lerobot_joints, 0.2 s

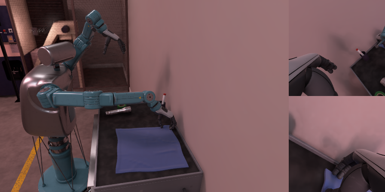R joints -67 145 66 48 87 -51 36, 732 -396 17, 3 -1 -100, 95 -31 3, 34, tips 15 22 124, 21 70 125, 4 72 125. L joints 151 -16 -75 34 -92 107 -129, 466 -76 385, 0 0 -100, -100 0 0, 96, tips 15 12 123, 21 -106 124, 4 -106 125. Torso joints 242. Camera 434 -1268 662, 17 88 -44, 98 -18 1
{"right_j1.pos": -67.0, "right_j2.pos": 144.6, "right_j3.pos": 66.1, "right_j4.pos": 47.6, "right_j5.pos": 87.0, "right_j6.pos": -51.4, "right_j7.pos": 35.8, "right_grip.pos": 35, "right_thumb_x.pos": 14.7, "right_thumb_y.pos": 22.2, "right_thumb_z.pos": 124.1, "right_index_x.pos": 20.8, "right_index_y.pos": 70.5, "right_index_z.pos": 125.4, "right_middle_x.pos": 3.7, "right_middle_y.pos": 71.6, "right_middle_z.pos": 124.9, "left_j1.pos": 151.0, "left_j2.pos": -16.3, "left_j3.pos": -74.7, "left_j4.pos": 33.5, "left_j5.pos": -92.3, "left_j6.pos": 107.0, "left_j7.pos": -128.8, "left_grip.pos": 100, "left_thumb_x.pos": 15.1, "left_thumb_y.pos": 11.9, "left_thumb_z.pos": 123.1, "left_index_x.pos": 21.2, "left_index_y.pos": -105.6, "left_index_z.pos": 124.2, "left_middle_x.pos": 4.1, "left_middle_y.pos": -106.2, "left_middle_z.pos": 125.3, "t1.pos": 241.8}

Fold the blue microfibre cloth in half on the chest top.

{"right_j1.pos": -66.7, "right_j2.pos": 143.9, "right_j3.pos": 65.6, "right_j4.pos": 49.6, "right_j5.pos": 86.2, "right_j6.pos": -51.1, "right_j7.pos": 37.3, "right_grip.pos": 28, "right_thumb_x.pos": 14.7, "right_thumb_y.pos": 26.2, "right_thumb_z.pos": 124.1, "right_index_x.pos": 20.8, "right_index_y.pos": 65.5, "right_index_z.pos": 125.4, "right_middle_x.pos": 3.7, "right_middle_y.pos": 67.6, "right_middle_z.pos": 124.9, "left_j1.pos": 151.0, "left_j2.pos": -16.5, "left_j3.pos": -74.7, "left_j4.pos": 33.1, "left_j5.pos": -92.4, "left_j6.pos": 107.0, "left_j7.pos": -129.0, "left_grip.pos": 100, "left_thumb_x.pos": 15.1, "left_thumb_y.pos": 11.9, "left_thumb_z.pos": 123.1, "left_index_x.pos": 21.2, "left_index_y.pos": -105.6, "left_index_z.pos": 124.2, "left_middle_x.pos": 4.1, "left_middle_y.pos": -106.2, "left_middle_z.pos": 125.3, "t1.pos": 241.7}
